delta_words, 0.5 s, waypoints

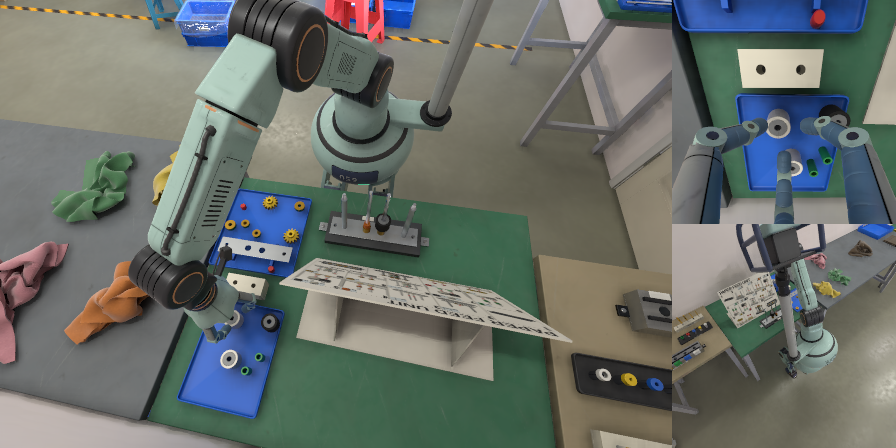R -239 655 146, 1 100 1, 76 0 -65, 43, tips 0 -30 147, 26 15 146, -25 15 146. Base. Camera 1484, -2 88 48, 100 3 0

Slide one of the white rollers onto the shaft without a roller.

R left 7 down 7 near 5 tipaway 0 close 1t500500500i499499500m500501500 B500500500
